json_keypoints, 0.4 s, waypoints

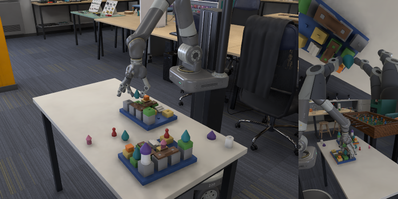R 442 117 101, 0 0 -100, 76 -65 0, 30, tips 0 -28 176, 30 96 176, 0 26 178, -30 95 176. Base. Camera 854 1399 684, -32 -85 -42, -94 35 0
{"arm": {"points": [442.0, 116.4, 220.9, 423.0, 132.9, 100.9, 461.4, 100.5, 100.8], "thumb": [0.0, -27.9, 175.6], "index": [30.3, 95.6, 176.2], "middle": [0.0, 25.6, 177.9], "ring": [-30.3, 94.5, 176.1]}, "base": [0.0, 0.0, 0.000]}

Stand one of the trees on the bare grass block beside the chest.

{"arm": {"points": [439.8, 116.8, 205.2, 426.0, 128.5, 85.3, 452.9, 105.7, 85.1], "thumb": [0.0, -17.3, 172.6], "index": [30.3, 95.2, 176.4], "middle": [0.0, 8.8, 172.1], "ring": [-30.3, 94.2, 176.2]}, "base": [0.1, 0.0, 0.000]}
